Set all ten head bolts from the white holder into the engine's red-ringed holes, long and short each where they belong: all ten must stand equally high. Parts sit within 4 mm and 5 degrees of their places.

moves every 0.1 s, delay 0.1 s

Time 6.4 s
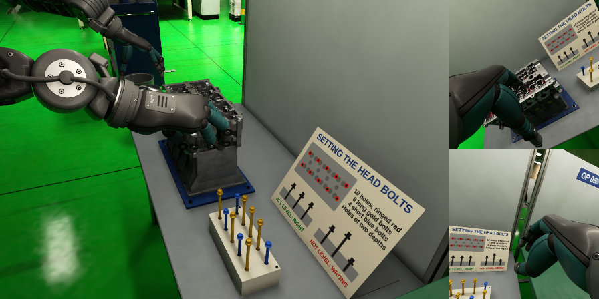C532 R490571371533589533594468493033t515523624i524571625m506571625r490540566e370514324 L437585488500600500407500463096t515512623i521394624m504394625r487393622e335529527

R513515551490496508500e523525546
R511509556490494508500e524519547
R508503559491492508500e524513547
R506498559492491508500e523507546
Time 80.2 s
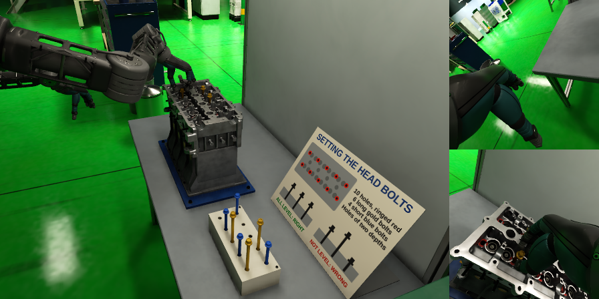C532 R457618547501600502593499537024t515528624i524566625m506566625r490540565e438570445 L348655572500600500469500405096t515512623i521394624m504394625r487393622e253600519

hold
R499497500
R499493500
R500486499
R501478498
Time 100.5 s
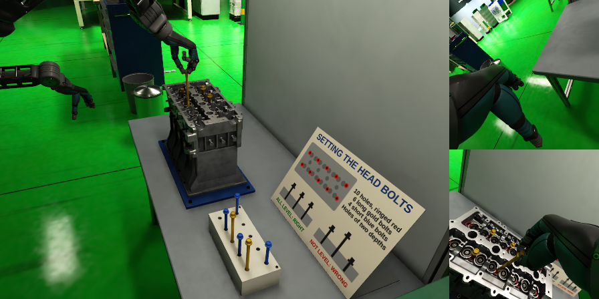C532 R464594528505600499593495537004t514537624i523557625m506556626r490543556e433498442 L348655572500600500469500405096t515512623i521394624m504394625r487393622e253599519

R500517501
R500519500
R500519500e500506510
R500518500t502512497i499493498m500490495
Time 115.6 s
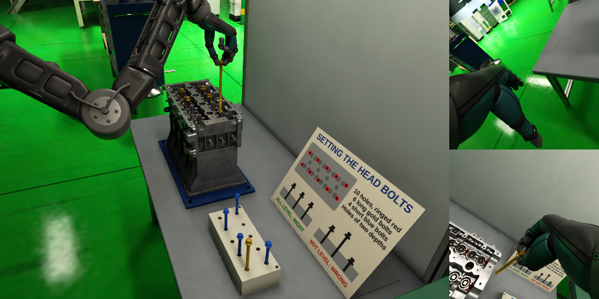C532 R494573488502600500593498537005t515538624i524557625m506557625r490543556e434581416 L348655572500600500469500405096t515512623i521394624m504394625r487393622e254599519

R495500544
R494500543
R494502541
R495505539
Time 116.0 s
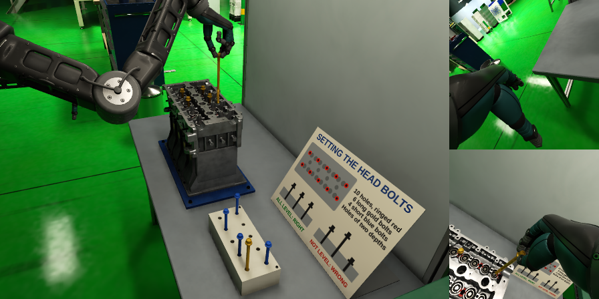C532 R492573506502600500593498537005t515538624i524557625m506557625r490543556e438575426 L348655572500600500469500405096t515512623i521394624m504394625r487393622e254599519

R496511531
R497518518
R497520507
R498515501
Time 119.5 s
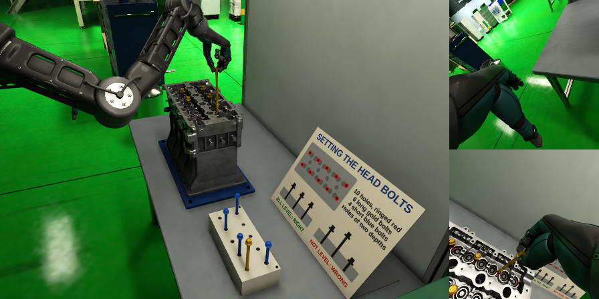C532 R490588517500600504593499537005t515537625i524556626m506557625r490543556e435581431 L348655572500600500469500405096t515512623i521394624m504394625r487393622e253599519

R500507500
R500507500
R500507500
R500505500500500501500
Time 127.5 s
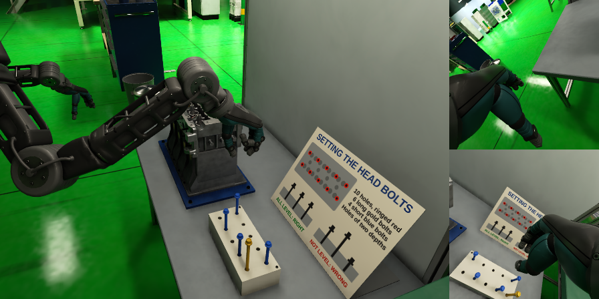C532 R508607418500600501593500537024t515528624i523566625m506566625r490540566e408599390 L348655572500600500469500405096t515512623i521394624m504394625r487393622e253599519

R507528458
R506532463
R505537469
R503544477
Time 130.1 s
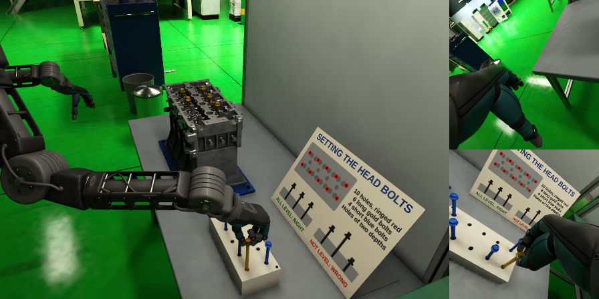C532 R512652394500600500593500537008t515535625i524558625m506556626r490540566e401603391 L348655572500600500469500405096t515512623i521394624m504394625r487393622e253599519

Rt501514495i499494498r500500497
Ri499493498m499492496r500500497
hold
Rr500500497
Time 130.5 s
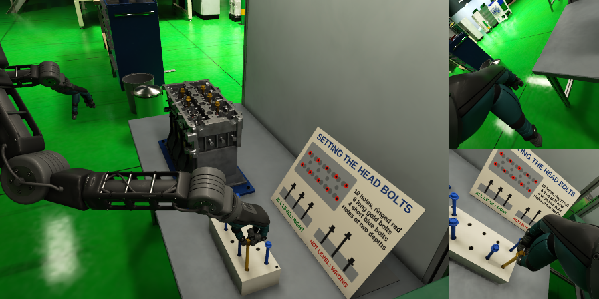C532 R512652394500600500593500537005t515537624i524558625m507557625r490540562e401604391 L348655572500600500469500405096t515512623i521394624m504394625r487393622e253599519

hold
Rr500501497
hold
hold
R500496499r500501499
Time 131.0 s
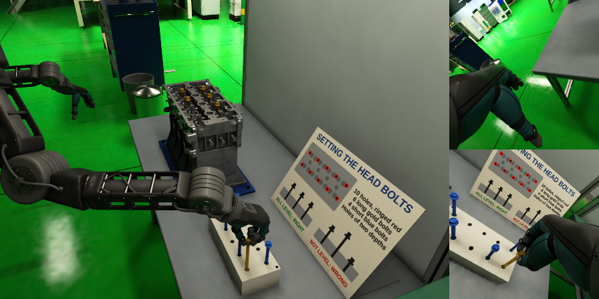C532 R512652394500600500593500537005t515537624i524557625m506556625r490541558e401604391 L348655572500600500469500405096t515512623i521394624m504394625r487393622e253599519

R500491499
R500483500
R501477501r500501499
R501469501
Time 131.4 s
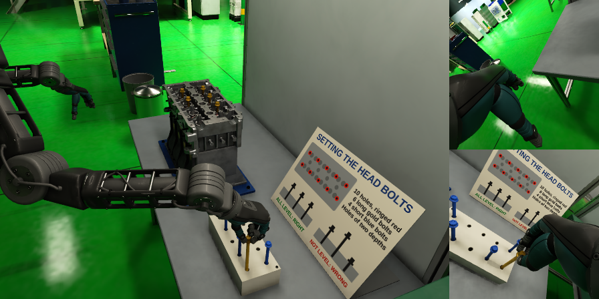C532 R512649393500600500593500537005t515537624i524557625m506556625r490542557e401603390 L348655572500600500469500405096t515512623i521394624m504394625r487393622e253599519

R501463500
R501458500
R500456501
R499455502
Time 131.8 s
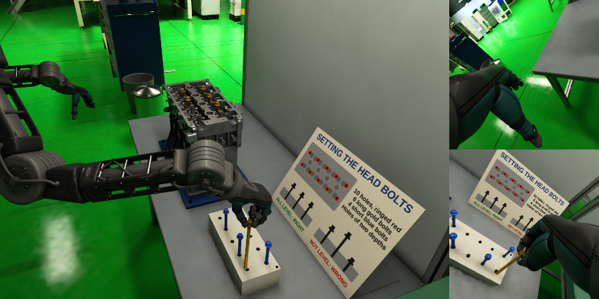C532 R512635394500600500593500537005t515537624i524557625m506556625r490543556e402601388 L348655572500600500469500405096t515512623i521394624m504394625r487393622e253599519

R499456504
R498458513
R496462522
R493468530
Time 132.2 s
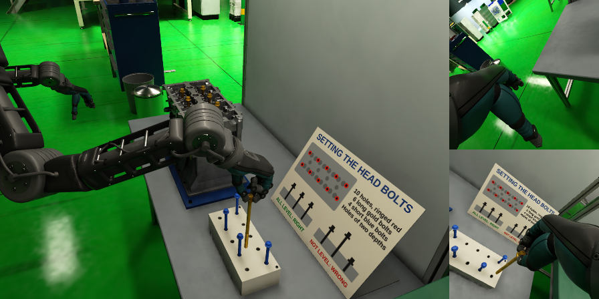C532 R512619395500600500593500537005t515537624i524557625m506556625r490543556e405598385 L348655572500600500469500405096t515512623i521394624m504394625r487393622e253599519

R490474534
R489477536
R490477537
R491477537500500500500
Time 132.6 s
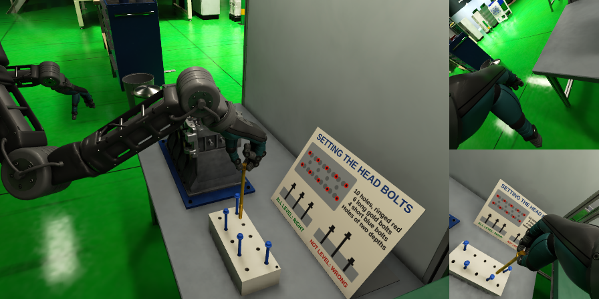C532 R508606409500600500593500537005t515537624i524557625m506556625r490543556e407597387 L348655572500600500469500405096t515512623i521394624m504394625r487393622e253599519

R491477537
R491478538
R492477538
R493477538501500499500
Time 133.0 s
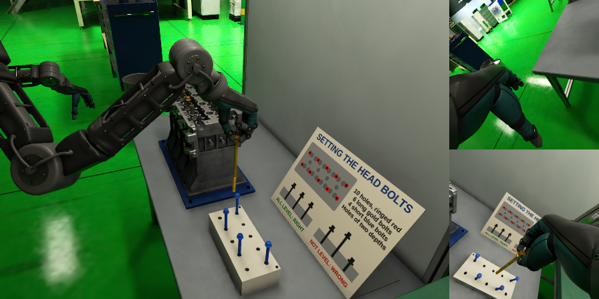C532 R504596424500600500593500537005t515537624i524557625m506556625r490543556e410596389 L348655572500600500469500405096t515512623i521394624m504394625r487393622e253599519

R493477538
R491477538
R491477537
R491477538
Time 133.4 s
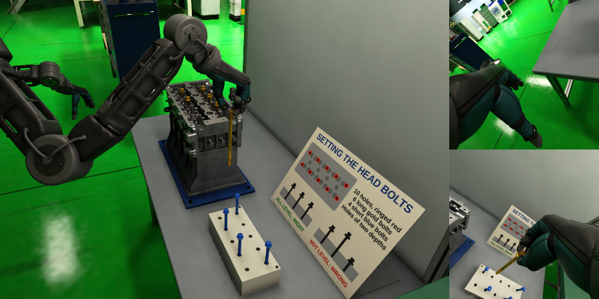C532 R501587440501600501593498537005t515537624i524557625m506556625r490543556e416594393 L348655572500600500469500405096t515512623i521394624m504394625r487393622e253599519

R491477538e518485508
R489479539
R488481539
R487484539501500499500
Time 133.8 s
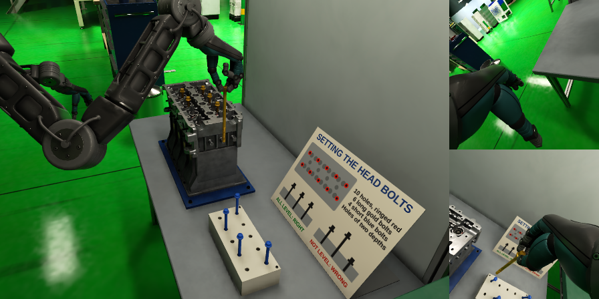C532 R497578456501600500593498537005t515537624i524557625m506556625r490543556e424588397 L348655572500600500469500405096t515512623i521394624m504394625r487393622e253599519

R486488540
R484492540
R482495540
R481496540
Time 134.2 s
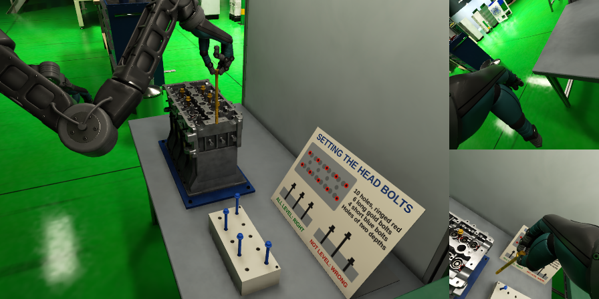C532 R492573470502600501593497537005t515537624i524557625m506556625r490543556e430582402 L348655572500600500469500405096t515512623i521394624m504394625r487393622e253599519

R480497540e514481511
R480498541
R480500541
R479500541
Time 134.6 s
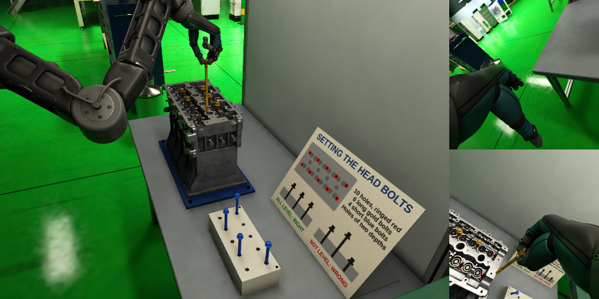C532 R483572488502600501593497537005t515537624i524557625m506556625r490543556e435575407 L348655572500600500469500405096t515512623i521394624m504394625r487393622e253599519

R479501539
R481504536
R485509531
R489515521
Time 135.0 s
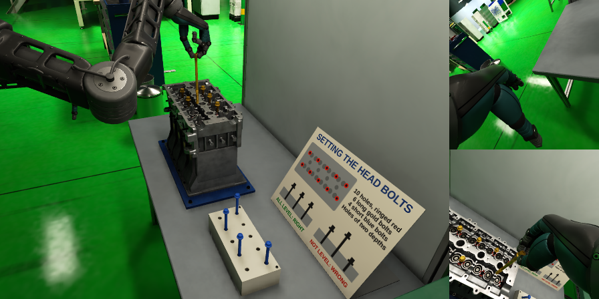C532 R474573504503600501593497537005t515537624i524557625m506556625r490543556e441566413 L348655572500600500469500405096t515512623i521394624m504394625r487393622e254599519

R493519511e499504502
R496518503
R499513500
R500506500
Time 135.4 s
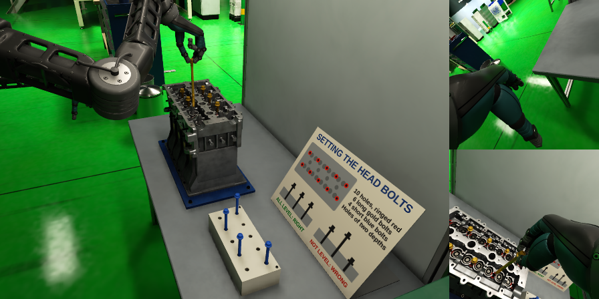C532 R471580510502600501593497537005t515537624i524557625m506556625r490543556e441566415 L348655572500600500469500405096t515512623i521394624m504394625r487393622e254599519

Rt501512496i498493497m500492496r500501500
hold
hold
R500501500
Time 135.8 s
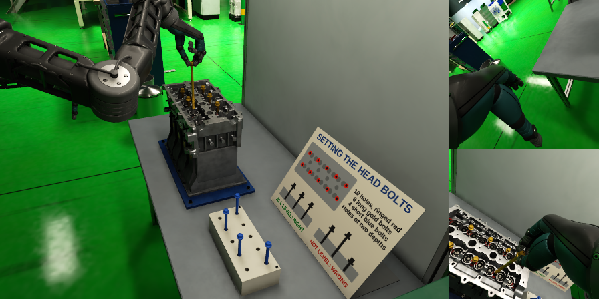C532 R471581510502600501593497537005t515537624i524557625m506556625r490543556e441567415 L348655572500600500469500405096t515512623i521394624m504394625r487393622e253599519

R500504499500500499500
R501506498
R501508498501500499500
R501509498
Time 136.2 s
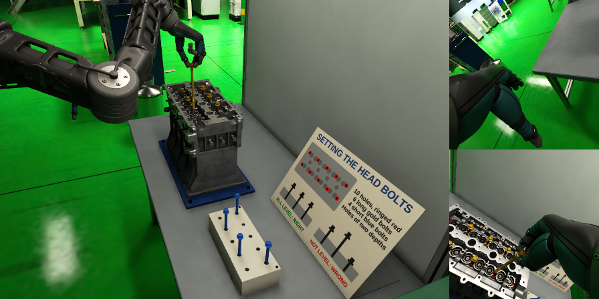C532 R471583510503600501593497537005t515537624i524557625m506556625r490544556e440568414 L348655572500600500469500405096t515512623i521394624m504394625r487393622e253599519

R501510498501500500500
R501507498501500500500
R500505499
hold
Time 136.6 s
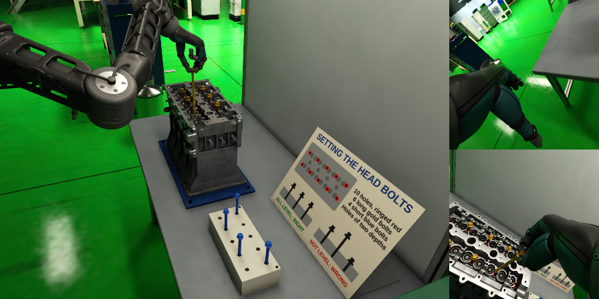C532 R472586509503600503593496537005t515537624i524557625m506556625r490544556e439570412 L348655572500600500469500405096t515512623i521394624m504394625r487393622e253599519

hold
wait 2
R500500500
R500501501499500500500
R500502501498500499500
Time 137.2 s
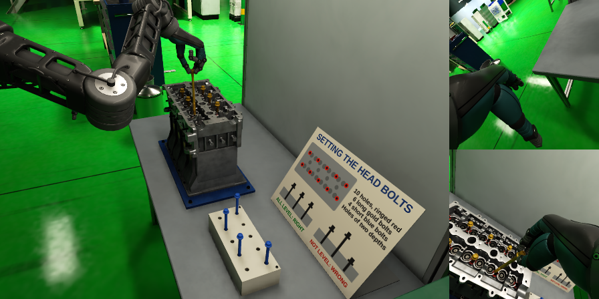C532 R471587509503600503593496537005t515537624i524557625m506556625r490544556e439570412 L348655572500600500469500405096t515512623i521394624m504394625r487393622e253599519

R500502501497500499500
R500502501
R500501502499500500500
R500500502499500500500
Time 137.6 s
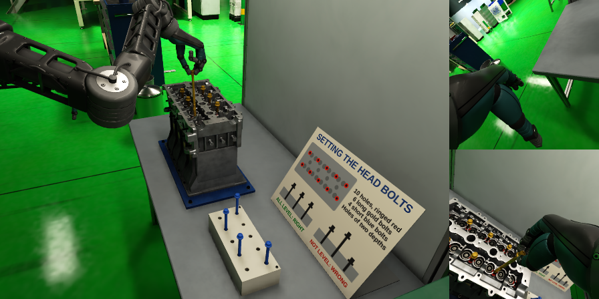C532 R471588509504600500593496537005t515537624i524557625m506556625r490544556e439569413 L348655572500600500469500405096t515512623i521394624m504394625r487393622e253599519

R500500501
R500500500
hold
hold
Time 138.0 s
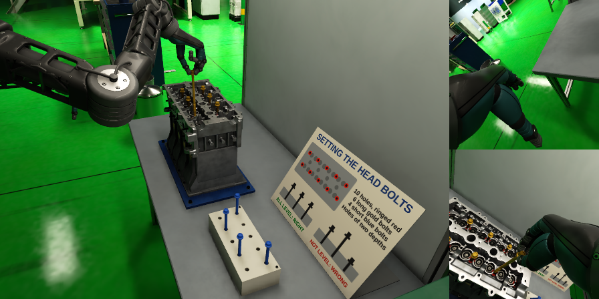C532 R471588509504600499593496537005t515537624i524557625m506556625r490544556e440569414 L348655572500600500469500405096t515512623i521394624m504394625r487393622e253599519

R499501500
R499502499
R499503499
R500503500
R500505500
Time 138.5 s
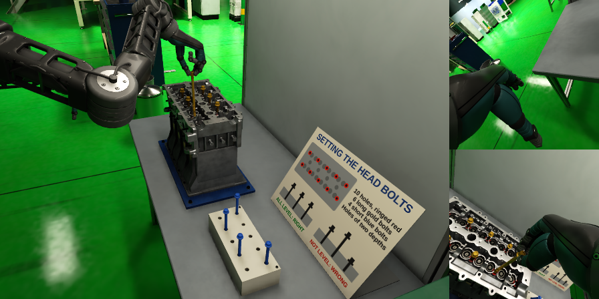C532 R471589509504600499593496537005t515537624i524557625m506556625r490544556e439569413 L348655572500600500469500405096t515512623i521394624m504394625r487393622e253599519

R500507500
R500507500
R501505500
R501505500500500501500
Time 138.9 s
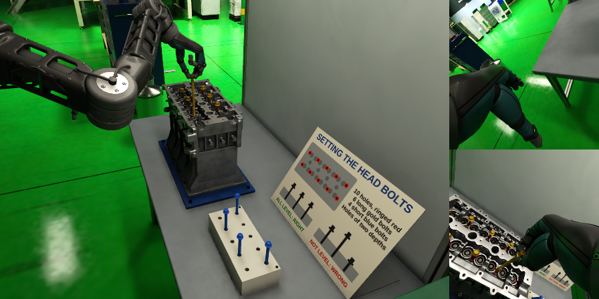C532 R471591509504600499593496537005t515537624i524557625m506556625r490544556e439570413 L348655572500600500469500405096t515512623i521394624m504394625r487393622e253599519

R500505499
hold
hold
hold
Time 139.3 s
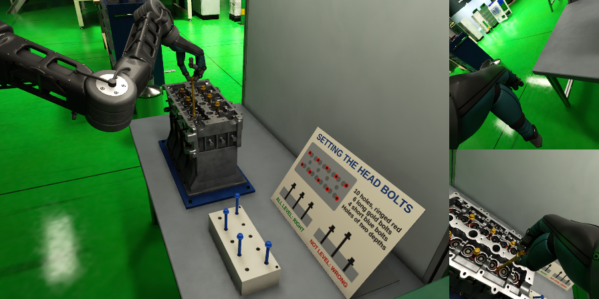C532 R471593509503600499593497537005t515537624i524557625m506556625r490544556e438571412 L348655572500600500469500405096t515512623i521394624m504394625r487393622e253599519

R501505501
R501510501
R500516500
R500517500
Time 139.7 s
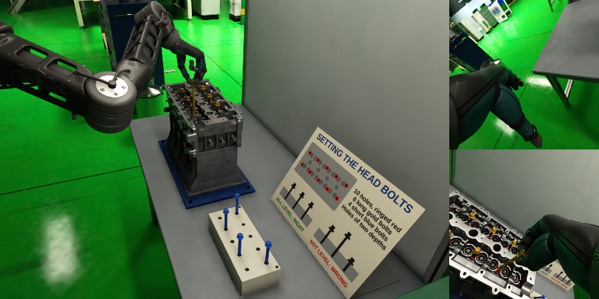C532 R471595509503600499593497537005t515537624i524557625m506556625r490544556e438572412 L348655572500600500469500405096t515512623i521394624m504394625r487393622e253599519

R500520500
R500520501e498503497
R500519501
R500516500
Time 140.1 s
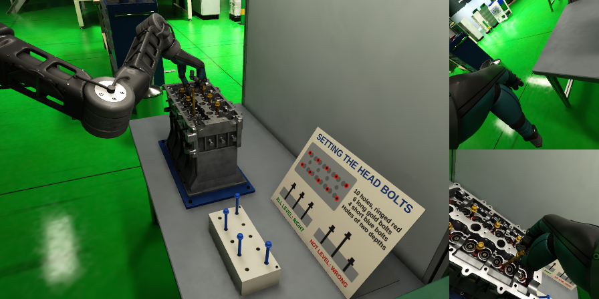C532 R471604509503600499593497537005t515537624i524557625m506556625r490544556e437574411 L348655572500600500469500405096t515512623i521394624m504394625r487393622e253599519

R500514500
R501512500
R501509500
R501507500
